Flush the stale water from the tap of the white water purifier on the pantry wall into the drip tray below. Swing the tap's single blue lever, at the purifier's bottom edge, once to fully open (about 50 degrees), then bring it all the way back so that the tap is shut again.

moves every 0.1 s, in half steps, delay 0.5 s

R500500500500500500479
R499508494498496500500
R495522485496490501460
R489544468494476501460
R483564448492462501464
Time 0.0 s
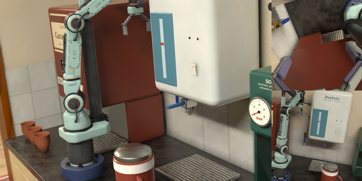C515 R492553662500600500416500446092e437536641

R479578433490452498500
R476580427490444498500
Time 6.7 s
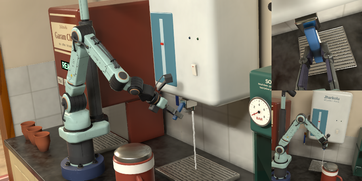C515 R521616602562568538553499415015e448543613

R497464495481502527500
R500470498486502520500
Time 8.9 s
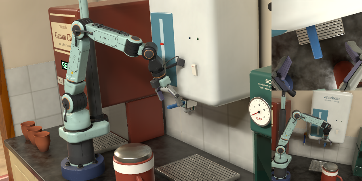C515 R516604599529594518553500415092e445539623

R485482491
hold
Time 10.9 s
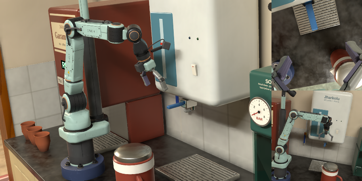C515 R505589592529594518553500415092e440538622

hold
hold
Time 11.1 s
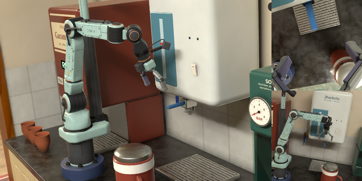C515 R505589592529594518553500415092e440538622

done
